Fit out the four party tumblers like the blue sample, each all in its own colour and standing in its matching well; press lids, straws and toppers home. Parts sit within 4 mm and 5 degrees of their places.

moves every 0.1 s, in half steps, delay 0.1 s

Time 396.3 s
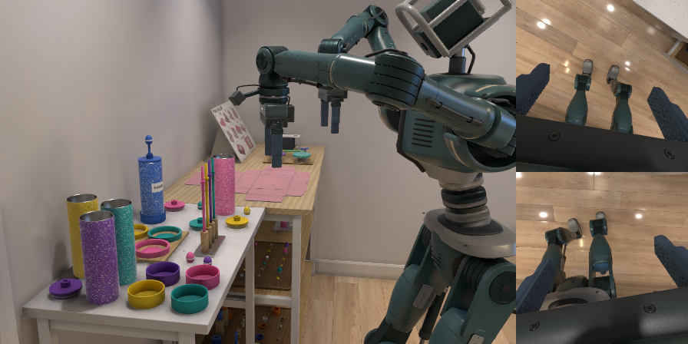C515 R554563604500600499487501599110e593487665 L513567525499600500488500599110e564518469

hold
R500494500 L500494500
R500480500e500482500 L500480500e500482500
R500466500e500464500 L500466500e500464500
R500460500e497454499 L500460500e500456500
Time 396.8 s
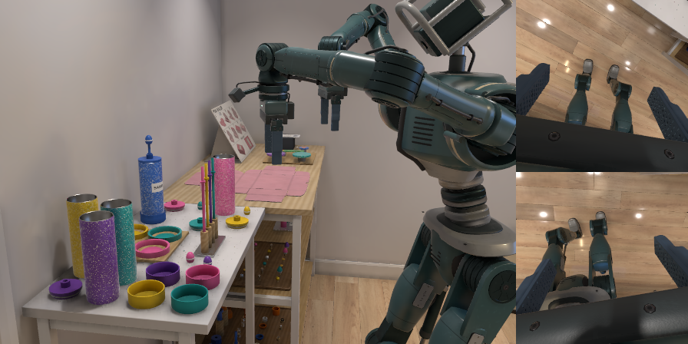C515 R554560604500600499487501599110e593486665 L513564525499600500488500599110e564517469

R500468500e497462499 L500466500e500464500
R500480500e500478500 L500480500e500480500
hold
hold
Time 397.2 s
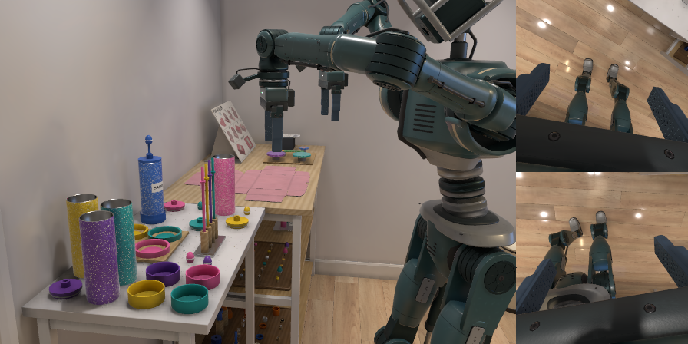C515 R554554604500600499487501599110e593478665 L513559525499600500488500599110e564510469

hold
hold
B501500500
B507499497
B516498493
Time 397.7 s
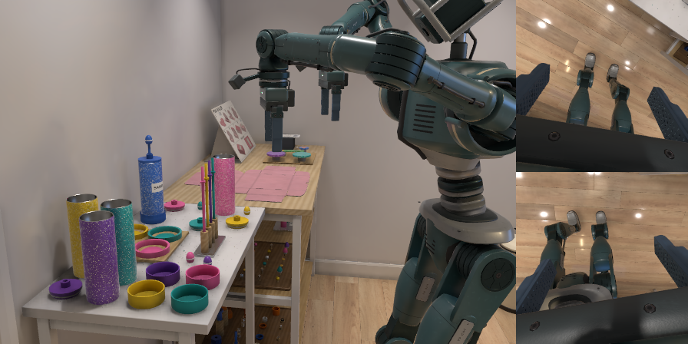C515 R554554604500600499487501599110e593478665 L513559525499600500488500599110e564510469

B528496488
B538495484
B547494480
B554493477
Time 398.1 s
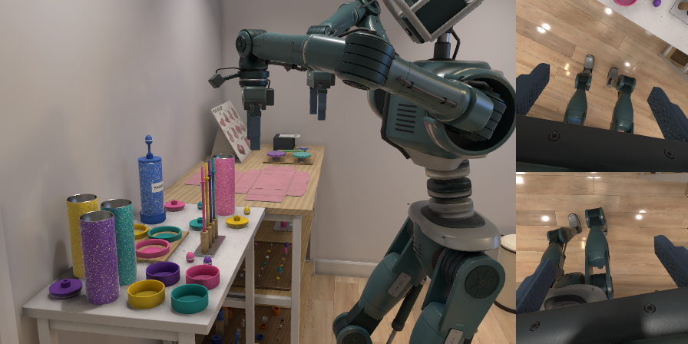C515 R543554607500600499491501600110e586478667 L499559530499600500492500600110e551510472

B561491474
B565491472
B569490471
B569490470
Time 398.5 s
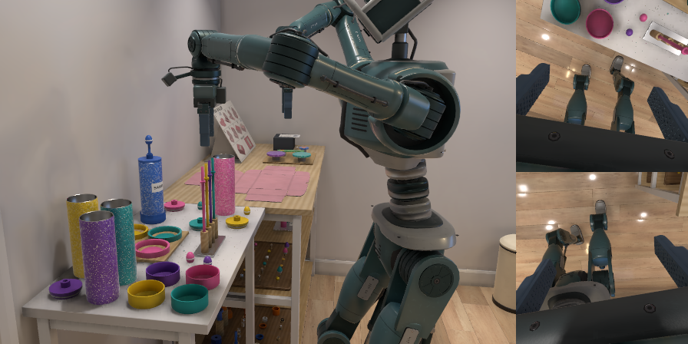C515 R521554615500600499499501600110e569478670 L471559541499600500500500600110e519510479

B569490470
B568490471
B564491473
B558492475
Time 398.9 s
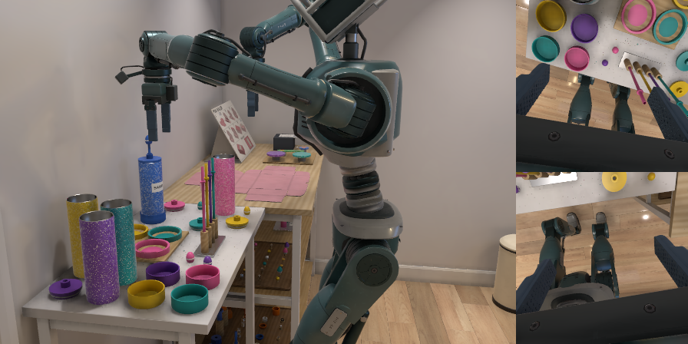C515 R496554625500600499507501600110e549479677 L441559556500600500508500600110e483510490

B552493477
B544494481
B534495486
B524497490
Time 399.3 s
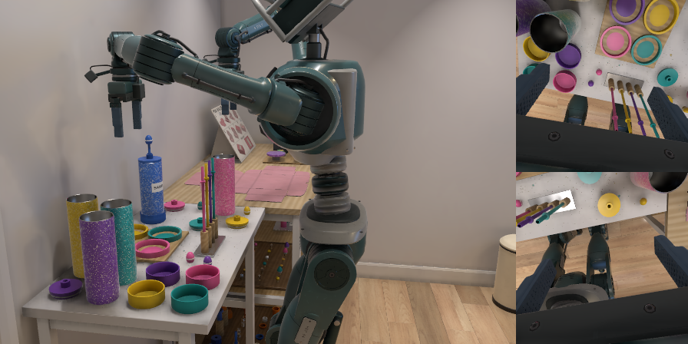C515 R480554634500600499514501599110e535479683 L419559568500600500514500599110e457510501

B513498494
hold
hold
hold
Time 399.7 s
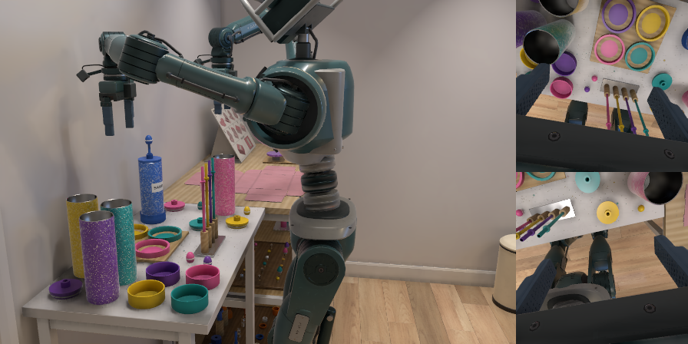C515 R476554637500600499515501599110e530479685 L415559572500600500516500599110e448510504

hold
hold
hold
hold
